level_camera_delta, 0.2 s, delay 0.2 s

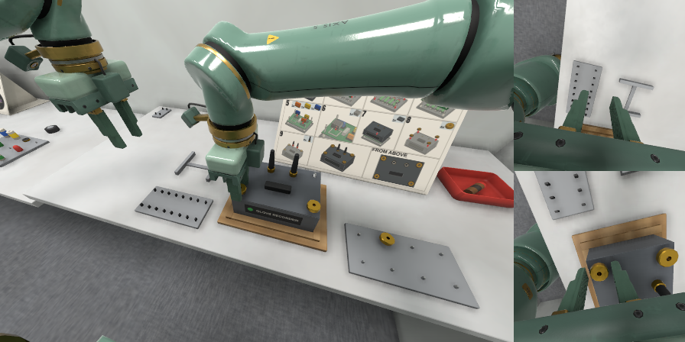R -34 269 225, 0 100 1, 27 -1 96, 35. L -261 192 294, 0 100 0, 27 0 96, 32. Base. Camera 1184, 0 70 71, 100 0 0

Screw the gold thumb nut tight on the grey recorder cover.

R500501499500500500492 L500500500 B500500500
